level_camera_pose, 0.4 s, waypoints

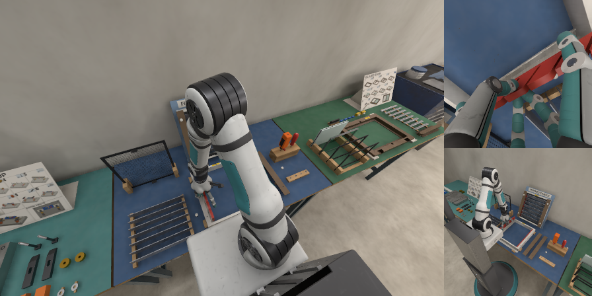R -98 826 384, 0 100 -1, -92 0 -39, 8, tips 0 -12 146, 89 -29 145, 7 10 145, -7 10 146, -95 -31 143. Base. Camera 922, 0 76 64, 100 0 0
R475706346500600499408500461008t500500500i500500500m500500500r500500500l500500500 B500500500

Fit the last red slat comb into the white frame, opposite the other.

R475707346498600499408498461000t500521486m495483490r505482490l496499497
